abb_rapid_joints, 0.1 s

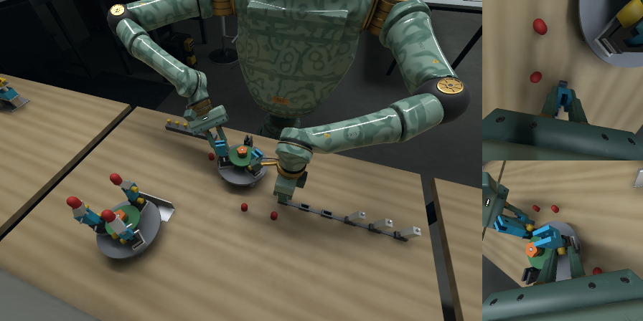R joints 87 55 -108 126 -140 43 -129, 423 -114 98, 34 53 -78, 48 -81 -34, 21. L joints 85 24 -100 89 107 -89 3, 483 101 46, 0 0 -100, -100 -1 0, 19. Torso joints 365. Base. Camera 825 109 615, -58 -23 -79, -35 94 -2
T_ROB_R: MoveAbsJ [86.6,54.7,-108.0,125.9,-139.7,42.8,-129.2], vmax, fine, tool0;
T_ROB_R: g_MoveTo 21.5;
T_ROB_L: MoveAbsJ [84.8,24.4,-100.3,88.7,106.5,-89.5,3.4], vmax, fine, tool0;
T_ROB_L: g_MoveTo 19.5;
Set_torso [364.7];
Set_base [0.0,0.0,0.0];

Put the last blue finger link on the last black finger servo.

T_ROB_R: MoveAbsJ [86.6,55.2,-107.9,126.6,-140.2,43.1,-129.0], vmax, fine, tool0;
T_ROB_R: g_MoveTo 27.5;
T_ROB_L: MoveAbsJ [85.2,24.4,-100.2,88.9,107.0,-89.8,3.6], vmax, fine, tool0;
T_ROB_L: g_MoveTo 0.0;
